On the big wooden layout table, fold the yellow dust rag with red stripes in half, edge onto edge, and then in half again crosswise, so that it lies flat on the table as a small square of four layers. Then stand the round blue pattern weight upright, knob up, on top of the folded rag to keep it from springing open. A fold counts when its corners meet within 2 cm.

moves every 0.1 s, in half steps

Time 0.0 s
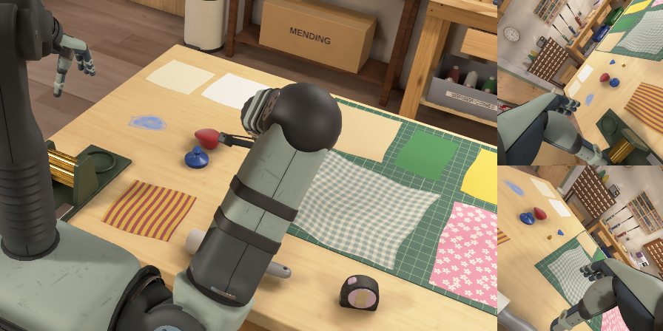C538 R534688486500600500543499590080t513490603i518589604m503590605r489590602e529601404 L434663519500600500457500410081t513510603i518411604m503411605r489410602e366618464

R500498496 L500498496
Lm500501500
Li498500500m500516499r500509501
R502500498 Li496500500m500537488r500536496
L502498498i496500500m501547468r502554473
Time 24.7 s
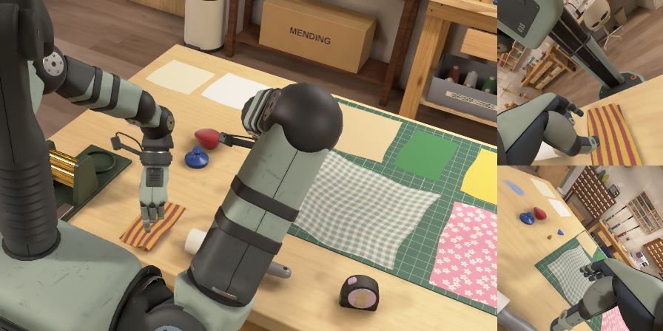C538 R534687486500600500543499590080t513490603i518589604m503590605r489590602e529601404 L473728494500600502494498600026t513488604i513434605m505464562r492466555e430636482

L498540496500520500500
L498536498
L498528498
L498522496
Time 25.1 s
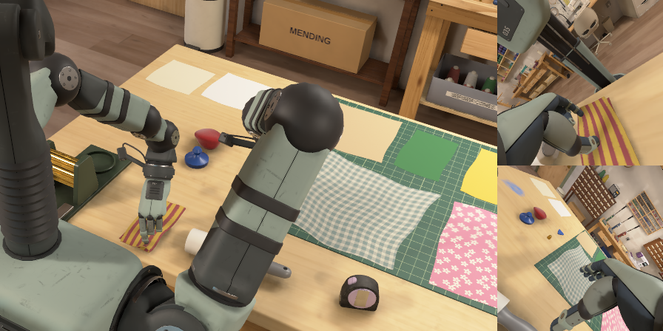C538 R535688486500600500543500590080t513490603i518589604m503590605r489590602e529601404 L473736494500600502503498600026t513488604i513434605m505464562r492466555e434641482

L498512496
hold
hold
hold
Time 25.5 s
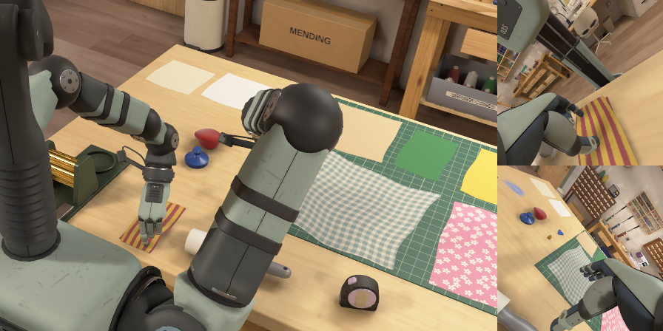C538 R534687486500600501543499590080t513490603i518589604m503590605r489590602e529601404 L473737494500600502503498600026t513488604i513435605m505464562r492466555e434642482

L496502494
L494502488i500499501
L489502478i500498501
L487500472
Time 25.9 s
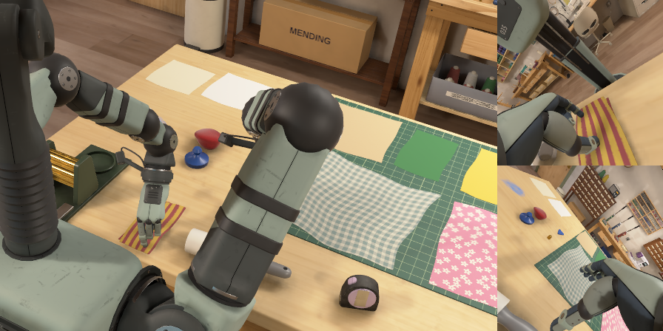C538 R535688486500600500543500590080t513490603i518589604m503590605r489590602e529601404 L472737492500600502503498600025t513488604i513436605m505464562r492466555e433641482

L485502469i500496500
L485502471498500500500i500496500
L485500471492500500500
L485498471486500501500
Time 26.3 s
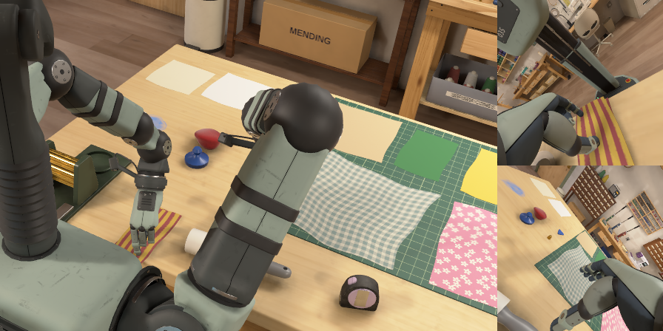C538 R534687486500600500543499590080t513490603i518589604m503590605r489590602e529601404 L470737486500600499503501600027t513488604i513433605m505464562r492466555e431639482

L485498471488498500500i500498500
L485498471492498500500i500501500
L487498472
L489498476t500499501
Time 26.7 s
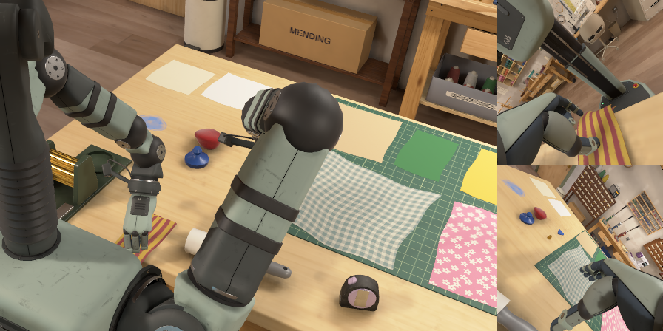C538 R534688486500600500543500590080t513490603i518589604m503590605r489590602e529601404 L467736480500600493503507600028t512489604i513433605m505464562r492466555e428638483

L493492484500502500500t500498501i500501500
L496484492500506500500t500501501i500498500
L494482492502516500500t500502500
L487486486504528500500i500499500
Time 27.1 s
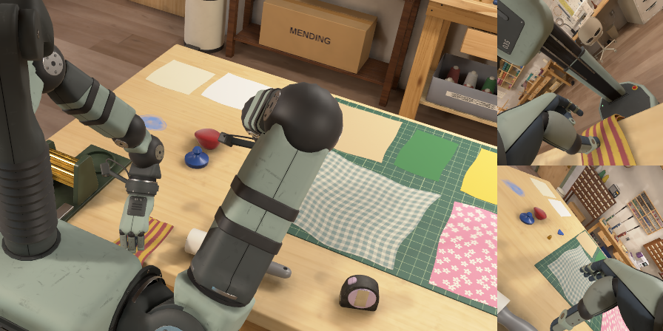C538 R534687486500600500543500590080t513490603i518589604m503590605r489590602e529601404 L466734478500600494508506599029t512489605i513432605m505464562r492466555e429635482

L485492483506534500500t500504499i500497500
L483498481510534498500t500502500i500498500
L483504481514532495500t500505500i500495500
L483508483518528495500t500501500i500499500e541468460
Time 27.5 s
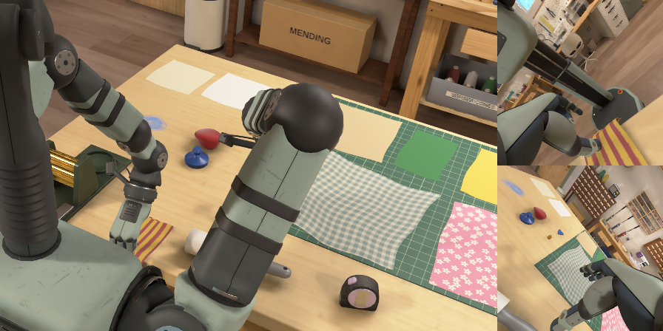C538 R535687486500600500543499590080t513490603i518589604m503590605r489590602e529601404 L463734475501600501531499595034t512492605i513429605m505464562r492466555e436629475

L485512487524518491500t500504500i500496500e535468461
L492514490532510487500i500497500e521468465
L494516492535504485500
L496518494535502485500
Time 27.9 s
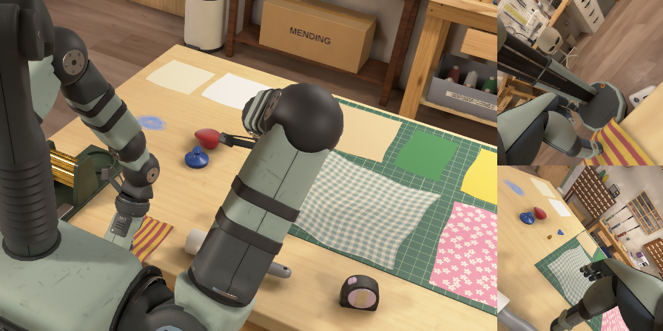C538 R535688486500600500543500590080t513490603i518589604m503590605r489590602e529601404 L461737474509597521539477589039t512496605i513425605m505464562r492466555e441622468

L498518496533500485500i500499500
L498516498530500487500
L498508500520500491500
hold
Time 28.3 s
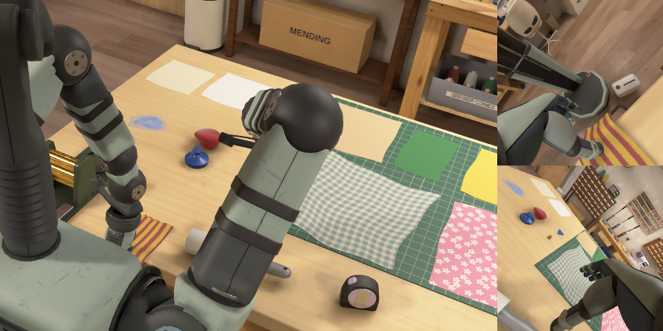C538 R535687486500600500543499590080t513490603i518589604m503590605r489590602e529601404 L462740474517590540537456582040t512497605i512425606m505464562r492466555e443619464

hold
hold
hold
L498504494512500494500
L496508490524502489500
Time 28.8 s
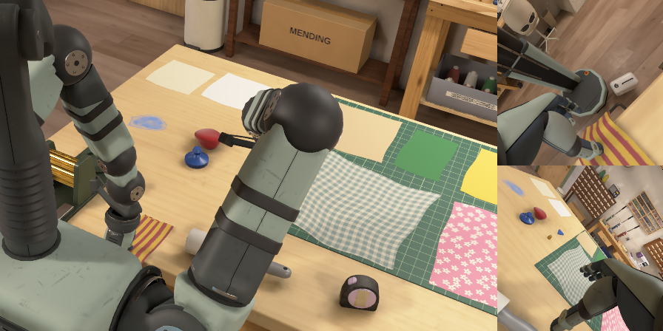C538 R534688486500600500543500590080t513490603i518589604m503590605r489590602e529601404 L462740474519588543536453581040t512497605i512425606m505464562r492466555e444619464

L495508486533502485500t500497500i500504500
L496508488533502485500t501500500i500501500e518504489
L496506492530502487500t500498500i500503500e504512506
L494506494522502489500t500501500i500499500e499516516
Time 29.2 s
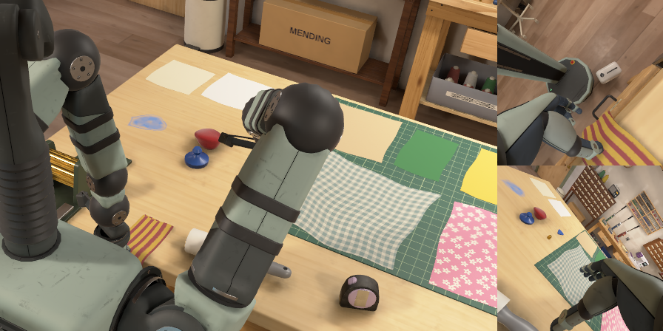C538 R535687485500600501543499590080t513490603i518589604m503590605r489590602e529601404 L461741473528574561531433567038t513495605i513427606m505464562r492466555e447620461

L494504496520502491500e499518516
L496504496520502491500t500500499i500499500e503522516
L496506494526502487500t500497500i500504500e514534511
L494508494533500485500t501500500i500501500e532548505
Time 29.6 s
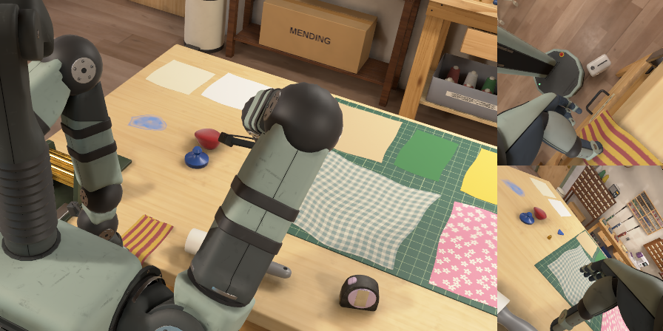C538 R534688486500600500543500590080t513490603i518589604m503590605r489590602e529601404 L461742473533564569528423558038t512495604i512426606m505464562r492466555e448624464

L494508494537500483500t500500501e548564496
L498508494535500483500t500501500e556574488
L500504494524502489500e528562505
Le491544530
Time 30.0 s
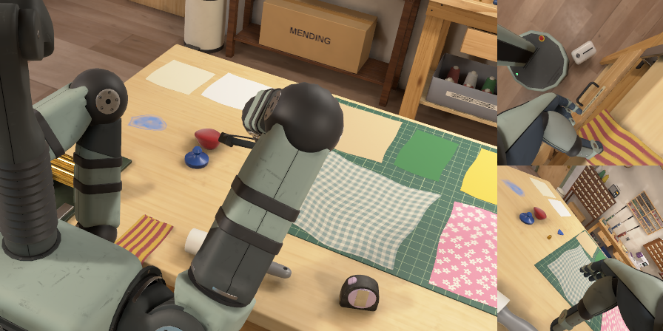C538 R535687486500600500543499590080t513490603i518589604m503590605r489590602e529601404 L461743472539542582518409538037t513495605i512427606m505464562r492466555e457637464

L498500500502500498500e468532545
Le464532545
L496502502512500496500t500497500i500502500e499550518
L498504502526500489500t500499500i500499500
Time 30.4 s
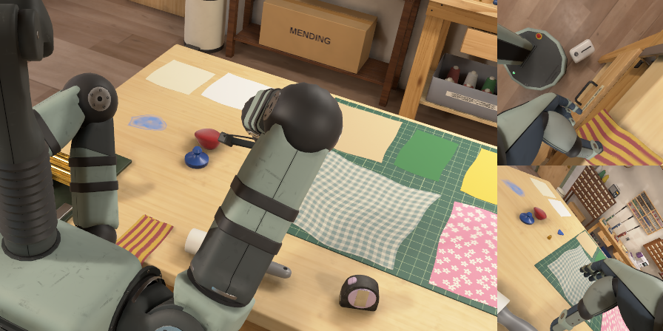C538 R534687486500600500543499590080t513490603i518589604m503590605r489590602e529601404 L460743473540537584516407533037t513495604i512428606m505464562r492466555e452645471

L502504498524500487500i500499500
L504500494514500491500i500499500
hold
L496500500
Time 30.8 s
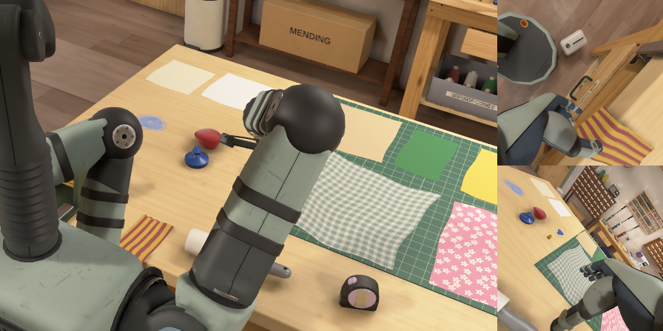C538 R535687485500600501543499590080t513490603i518589604m503590605r489590602e529601404 L461743472542526587511403523036t512494605i512427606m505464562r492466555e462653462

hold
L502500510
L509498520e465484539
L513496528
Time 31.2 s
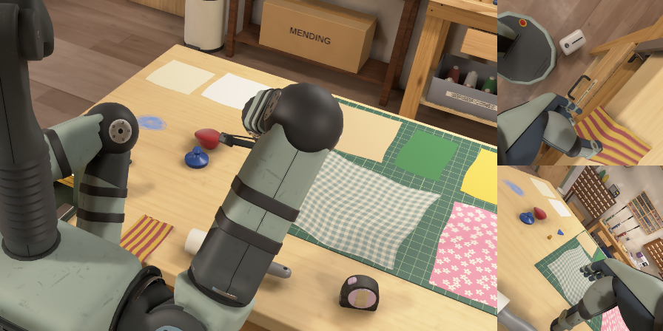C538 R535687486500600501543499590080t513490603i518589604m503590605r489590602e529601404 L462743475542526587511403523036t512494605i512427606m505464562r492466555e460651465

L513496528
L509494520
L502488508
L498484498
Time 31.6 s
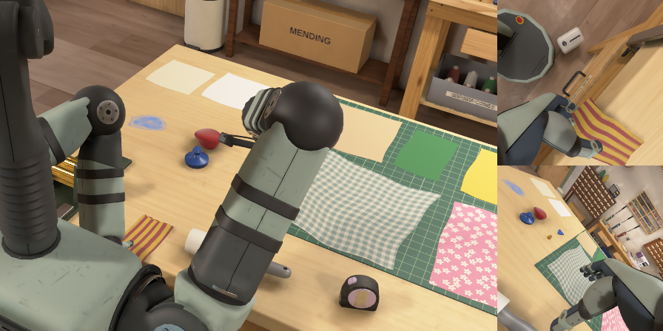C538 R534688486500600500543500590080t513490603i518589604m503590605r489590602e529600404 L464742480542525587511403523036t512494605i512427606m505464562r492466555e454648470

L496486492t500494500i500506500m500500499r500500499
L494488490t500498500i500501500m500499500r500501500
L494488488t500496500i500503500m500500501r500500501
L493488486498500500500t501500500m500500501r500500501
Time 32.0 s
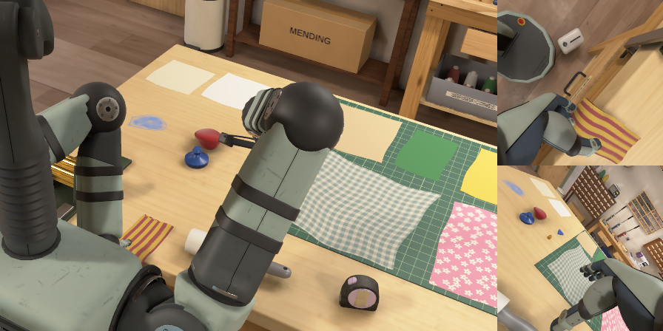C538 R535687486500600500543499590080t513490603i518589604m503590605r489590602e529600404 L463740478542526587511403523032t513491605i512430606m505463562r492467555e455645468

L493488486498500502500t501492499i501509499m500500499r500499499
L492488488496500502500t500499500i500501500m500500499r500500499
L494486490496500502500t499497500i500503500
L496486494494500502500t499496500i499503500r500500501
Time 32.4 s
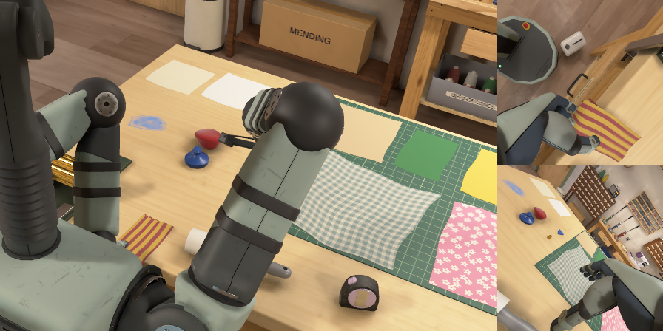C538 R535688486500600500543499590080t513490603i518589604m503590605r489590602e529600404 L462737476541528586512404526027t513488604i513433605m505463562r492466555e455642468

L498488496492500504500t500496500i500505500
L500492502490500504500t500496500i500505500
L502496508488500506500t500496500i500505500m500500501
L504498512488500506500t500496500i500505500
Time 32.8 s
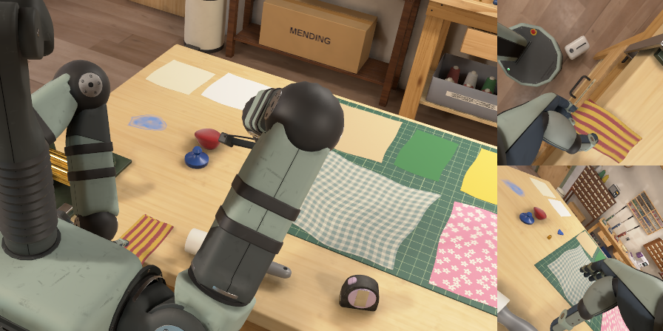C538 R535688486500600500543499590080t513490603i518589604m503590605r489590602e529600404 L462736477540536584516407532019t513483604i513439605m505463562r492466556e447638473

L504498510488500504500t500496500i500505500
L504498506490500502500t500496500i500503500e453496526
Lt500494499i501507499m500500499r500500499
Lt500501500i500501500m500500499
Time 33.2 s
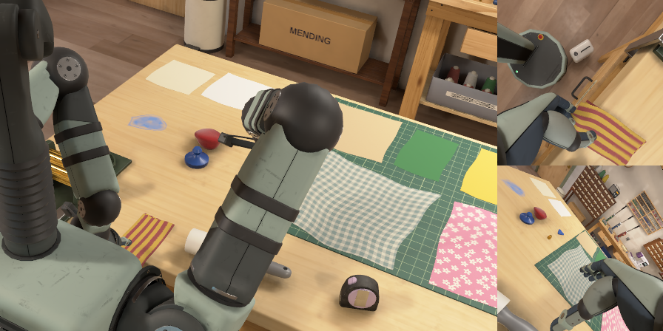C538 R534688486500600500543500590080t513490603i518589604m503590605r489590602e529601404 L463736478539542582518409538012t513478604i513444605m505463562r492466556e438636478

Lt500500501i500499500m499500500
Lt500501500m500500501
Lt500499500i500499500
hold
Lr500500501
L498500498t500496500i500504500
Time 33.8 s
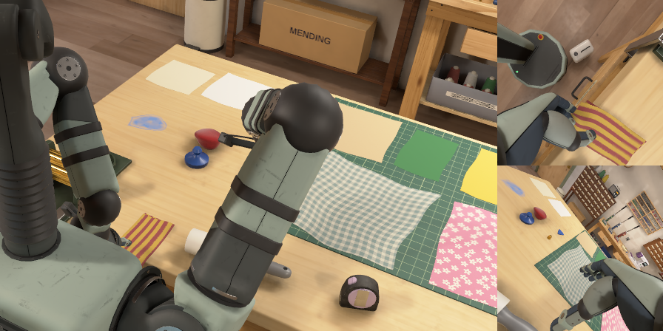C538 R534687486500600500543499590080t513490603i518589604m503590605r489590602e529601404 L463736478539542582518409538011t513478604i513444605m505463563r492466555e438636478

Lt500495500i500505500
L498502498i500505500
Lt500496500i500505500
L498502496t500496500i501505500
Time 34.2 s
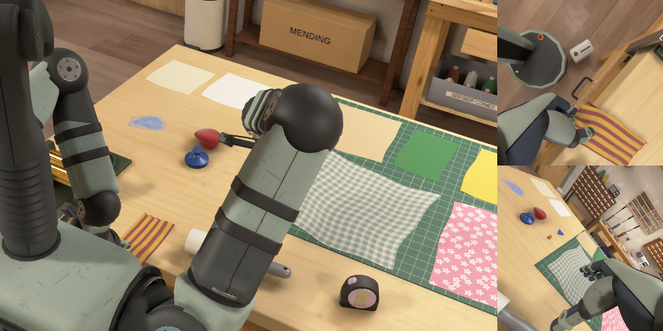C538 R534688486500600500543499590080t513490603i518589604m503590605r489590602e529601404 L463736478539542582518409538004t513473604i513449605m505463563r492466556e438636478

Lt500496500i501505500
Lt500496500i501505500
L500500498t499496500i500505500
Lt499496500i500505499
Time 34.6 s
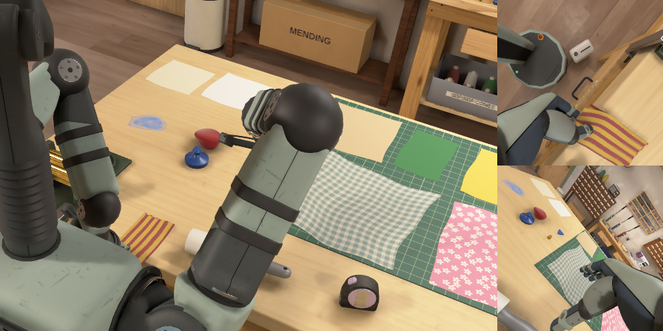C538 R534688486500600500543499590080t513490603i518589604m503590605r489590602e529601404 L463737478539542582518409538000t513469605i514454606m505463563r492466556e439637478

Lt500495500i501506499
Lt500493500i501507498
Lt500492499
Lt500493498i500506498
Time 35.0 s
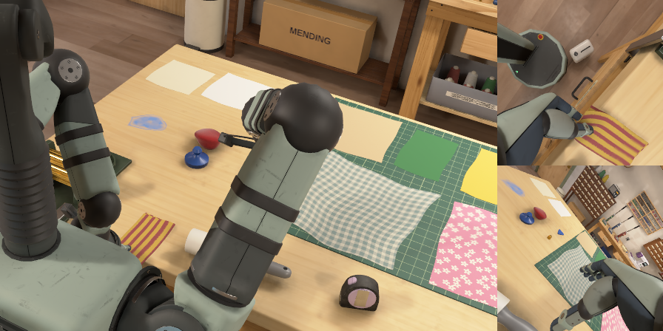C538 R534688486500600500543499590080t513490603i518589604m503590605r489590602e529601404 L463737478539542582518409538000t512469606i514455606m505463563r492466556e439637478

Lt501489496i502510497m500500498r500500498
Lm500500497
L498492498490500506500r500500497
L496480498476500513500i501508498m500500497
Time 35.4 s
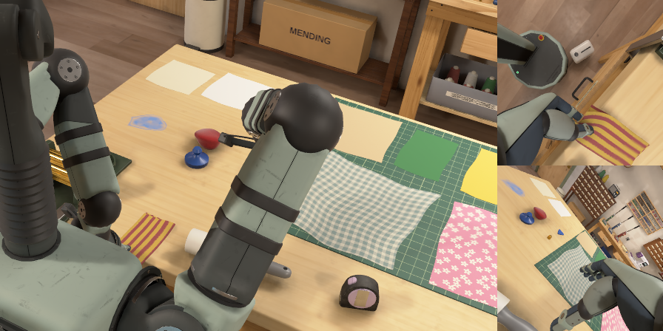C538 R535688486500600500543499590080t513490603i518589604m503590605r489590602e529601404 L463737478538545581519410540000t513469606i515457606m505463560r492466554e437636478

L498472500469500515500t500489497m500500497r500500498
L502472504465500515500r500500498
L504472510465500517500
L507474514465500517500
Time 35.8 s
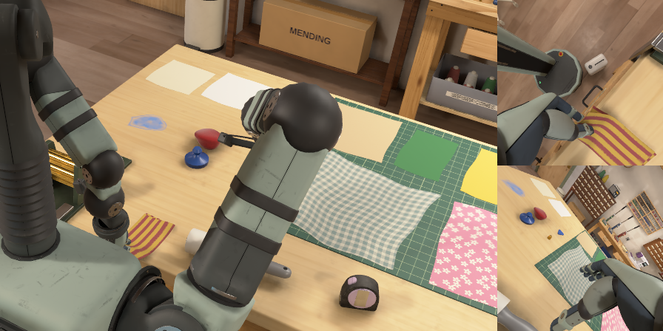C538 R534687486500600500543499590080t513490603i518589604m503590605r489590602e529601404 L463732479532567568529425560000t513469606i514457606m505463557r492466551e423629481

L509478518465500517500r500499499
L513482520463500515500e517458471
L513484526463500517500e558434442
L513482534467500517500i501507498e574450439
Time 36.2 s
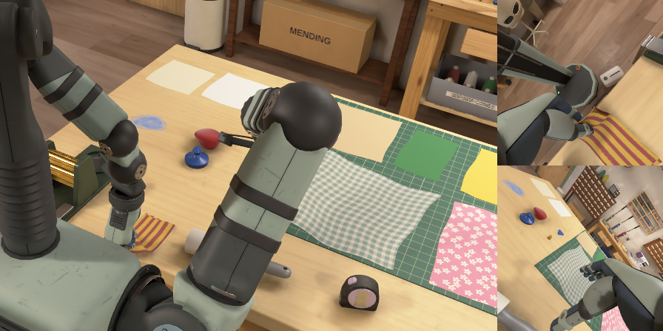C538 R534687486500600500543500590080t513490603i518589604m503590605r489590602e529601404 L465729483523585547537447577000t513469606i514457606m505463557r492465550e425620475

L515486537467500517500e567490461
L516490539465500517500e557520484
L516496539465500517500e550544502
L516500539465500517500e543560514
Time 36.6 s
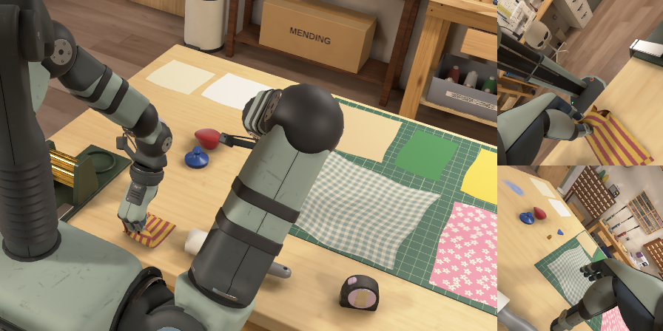C538 R535688486500600500543499590080t513490603i518589604m503590605r489590602e529601404 L469727491512596525542472587000t513469606i514456606m505463557r492465550e437622470

L513504536465500517500e539576523
L511506530465500515500
L511510526467500515500
L511512524467500517500
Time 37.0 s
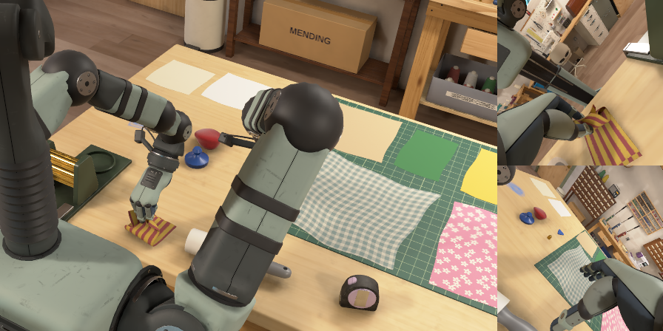C538 R535688486500600500543499590080t513490603i518589604m503590605r489590602e529601404 L471728497500600500543500590000t512469606i514456606m505463557r492465550e444638475

L509516520473500515500e517610517
L505518514480500511500
L500518510
L500520504
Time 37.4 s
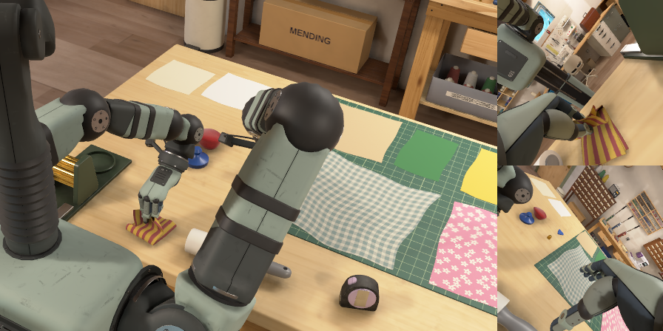C538 R535688486500600500543500590080t513490603i518589604m503590605r489590602e529601404 L473732500492599485543517589000t512468606i514456606m505463557r492465550e447656477

L498514500500500500500
hold
hold
hold
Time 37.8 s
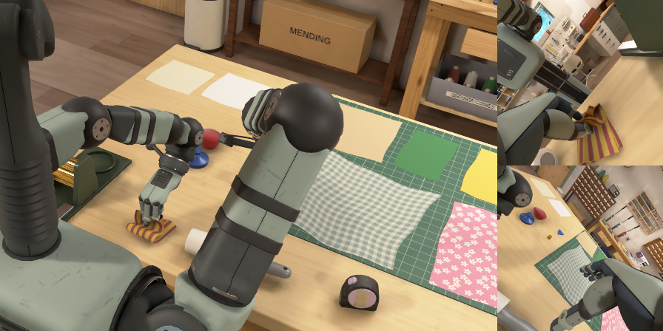C538 R535688486500600500543499590080t513490603i518589604m503590605r489590602e529601404 L473734500492598485543517589000t512469606i514456606m505463557r492465550e447659477

hold
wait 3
L498500500502500498500t501491497
L498500502504500498500t500492497i500506498m500500502r500501502
L500500504504500498500t500497498i499500499m500500504r500501504e492510506
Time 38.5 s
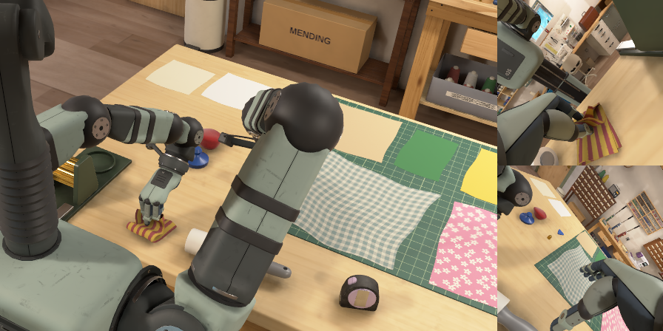C538 R535688486500600500543499590080t513490603i518589604m503590605r489590602e529601404 L473734501493599486543515589000t512469606i514456606m505463558r492465551e447658477

L500500504504500498500t500496499m500500505r500501504
L500500504506498496500t501499499i500497500r500500503
L502496504508500496500t501499499i500498500r500500502
L502496504510500496500t501503499i500495499
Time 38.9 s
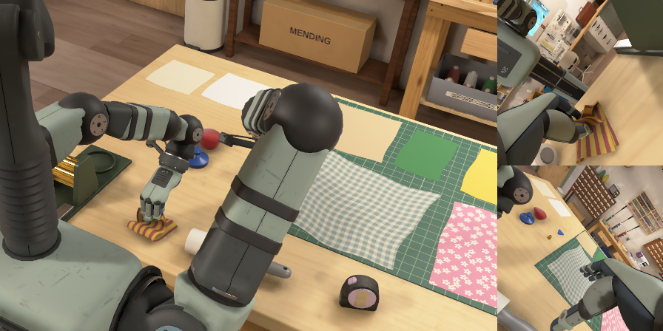C538 R534688486500600500543499590080t513490603i518589604m503590605r489590602e529601403 L474734503495599490543511589000t513468605i514453606m505463562r492466555e446657478

L502496506510500496500t500501499i500498499
L504496508510498496500t500504500i499496500e492500504
L504496508508496496500
L502496510508496496500t500506500i499495500
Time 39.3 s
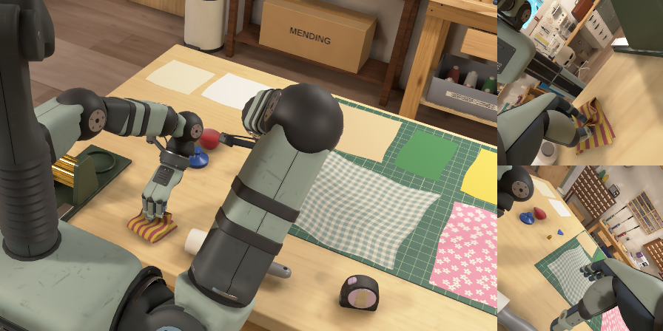C538 R535687486500600500543499590080t513490603i518589604m503590605r489590602e529601403 L475734505498600497542504591003t513472604i513449605m505463563r492466556e445655478

L504496512510494496500t500503500i500498500
L506496510510494496500t500505500i500496500
L506494510510496496500t500502500i500498500
L504496510508496496500t500505500i500495500
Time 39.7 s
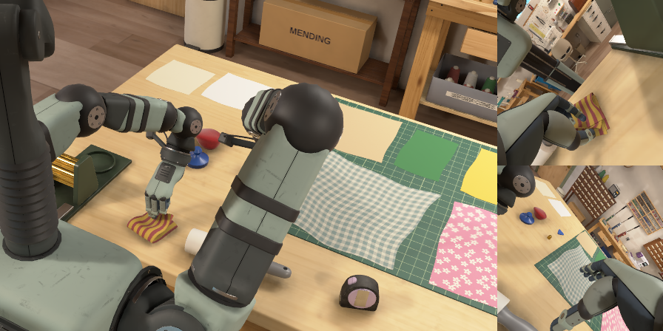C538 R535688486500600500543499590080t513490603i518589604m503590605r489590602e529601403 L477733508501600504539496592009t513476604i513445605m505463563r492466556e445653478

L504498508508496496500t500507500i500492500
L500498504t500510500i500490500
Lt500510500i500490500
L498498498
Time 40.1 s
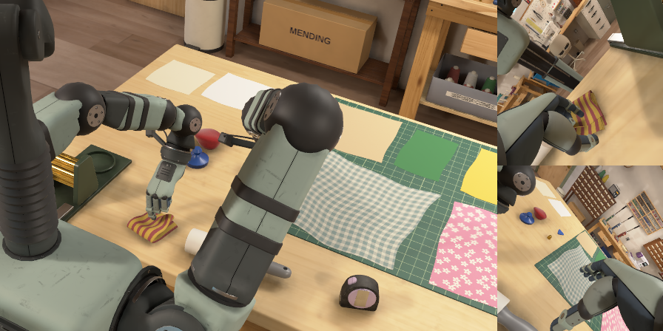C538 R534688486500600500543499590080t513490603i518589604m503590605r489590602e529601403 L477733509503600506537493593025t513486604i513434605m505463563r492466556e444652478

hold
hold
L492486492510498496500
L481476487520496493500
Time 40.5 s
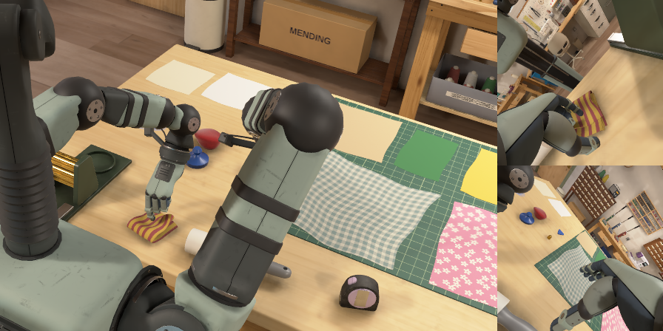C538 R535688486500600500543500590080t513490603i518589604m503590605r489590602e529601403 L477732509504599511536488593028t513489604i513433605m505463563r492466556e444650478

L463472477524494491500
L447482468522494491500
L449492472
L463504479
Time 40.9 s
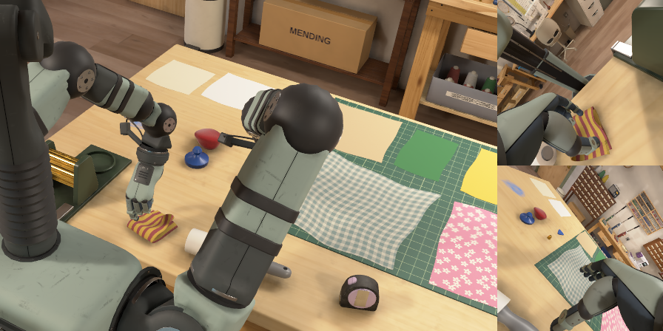C538 R534687485500600501543499590080t513490603i518589604m503590605r489590602e529601403 L468729504508597523533476591028t513489604i513433605m505463563r492466556e443630472

L482512493500500500500
L496514500
L502512502
L504508504
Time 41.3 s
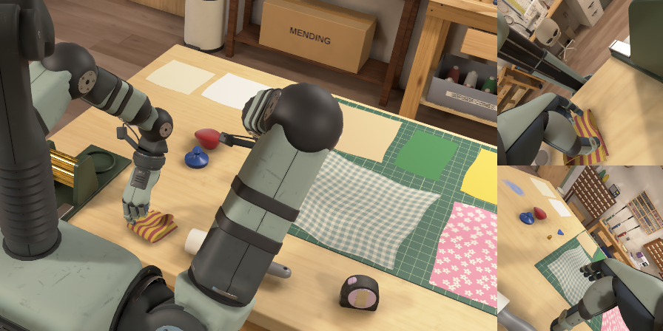C538 R535688486500600500543500590080t513490603i518589604m503590605r489590602e529601404 L467732505508597523533476591028t513489604i513433605m505463563r492466556e443631472

L504506506
L506508506
L506508508
L506506508
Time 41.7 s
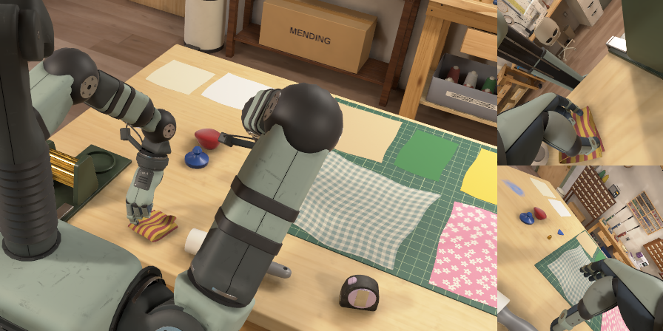C538 R534687486500600500543499590080t513490603i518589604m503590605r489590602e529601404 L468733507508597523533476591028t513489604i513432605m505463563r492466556e444634473

L504504506
L502504502
L500502500
hold
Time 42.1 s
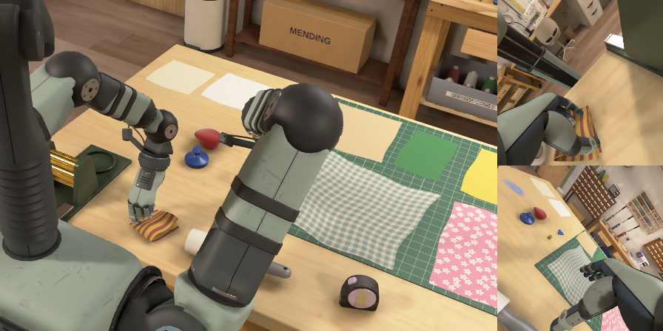C538 R534688486500600500543499590080t513490603i518589604m503590605r489590602e529601404 L469734507508597523533476591028t513489604i513432605m505463563r492466556e444636474

hold
hold
L498490498498500500500
L500480498496502502500t500499500i500502500
L510472492488512504500t500495500i500504500m500500499r500500499
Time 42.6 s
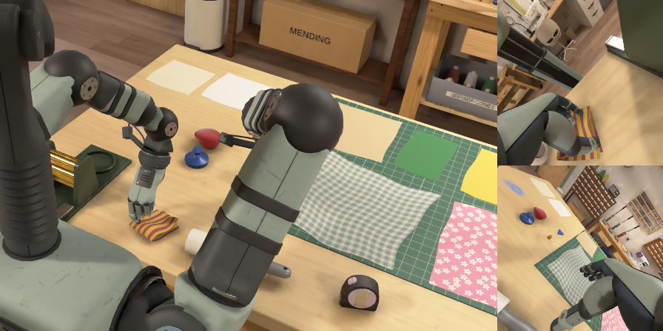C538 R534688486500600500543499590080t513490603i518589604m503590605r489590602e529601404 L469732507508597522533477592028t513489604i513433605m505463563r492466556e443635474

L519472483482522507500t500498500i500501500m500500499r500501500
L523480479484524509500t500497500i500502500r500501500
L523490477488524506500t500501500i499500500m500500501r500500501
L521494477490522506500m500500501
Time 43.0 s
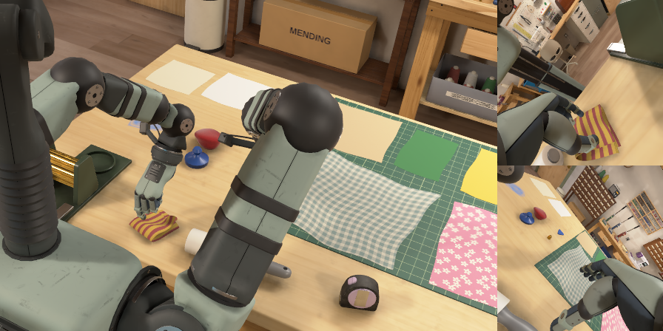C538 R535688486500600500543500590080t513490603i518589604m503590605r489590602e529601404 L474728504505599510548489587024t513486604i513435605m505463562r492467556e446638473

L517496479492522504500t500501500r500499500
L515498483494522504500e520530495
L510502488494522504500e516536499
L508504490494522504500e512538502
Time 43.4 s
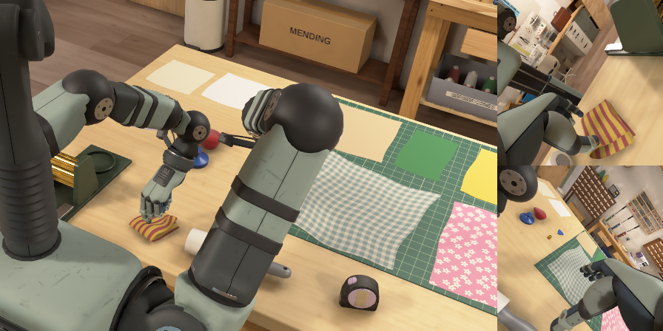C538 R535687486500600501543499590080t513490603i518589604m503590605r489590602e529601404 L477728500503600504562495578025t513486604i512435605m505463563r492466556e450643472

L506506492494520504500e510536502
L504512494e508532502
L500518494e504530504
L500520494500500500500e500530506
